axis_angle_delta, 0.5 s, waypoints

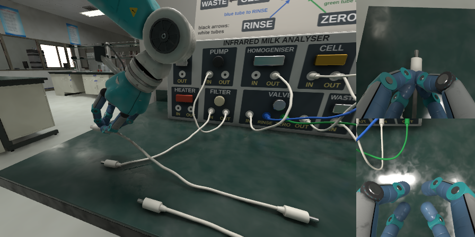R 448 -368 228, 57 0 -82, -57 -71 -40, 22, tips 0 -18 123, 18 0 123, 0 18 123, -18 0 123. L 391 270 84, -4 70 -71, 69 53 49, 1, tips 0 4 122, 5 0 123, 0 -10 123, -10 0 123. Base. Head 19 19. Camera 166 30 196, 89 31 -33, 32 -95 0

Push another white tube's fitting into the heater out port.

right position: 0.0 0.0 0.0; gripper: 2.3; thumb: 0.0 0.0 0.0; index: 0.0 0.0 0.0; middle: 0.0 0.0 0.0; ring: 0.0 0.0 0.0
left position: 3.8 -1.7 0.7; gripper: 0.0; thumb: 0.0 -1.3 -0.9; index: -2.1 0.0 -1.5; middle: 0.0 2.2 -1.5; ring: 2.2 0.0 -1.5
